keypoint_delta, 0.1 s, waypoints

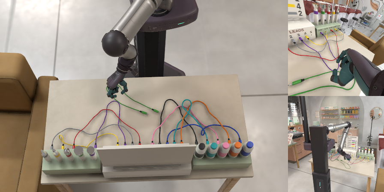R -146 1704 844, 17 93 -33, -88 0 -47, 12, tips 17 28 107, 17 67 107, 6 43 74, -10 40 66, -21 39 59. Base. Camera 2581, -1 90 44, 100 1 0

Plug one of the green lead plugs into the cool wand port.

R527507466515499522526499508t500499500i500500500m500500500r500500499l500500500 B500500500
